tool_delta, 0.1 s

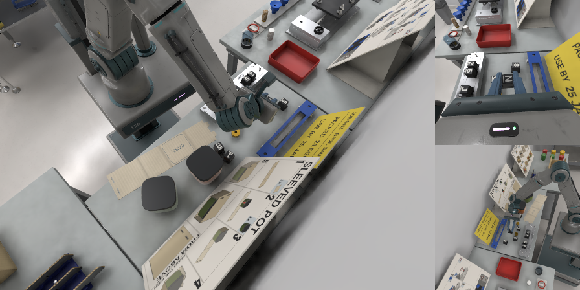R 160 577 413, 53 59 61, 76 -1 -65, 23. Camera 670, 1 91 41, 100 -1 0

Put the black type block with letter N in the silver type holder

R486448479499500502477
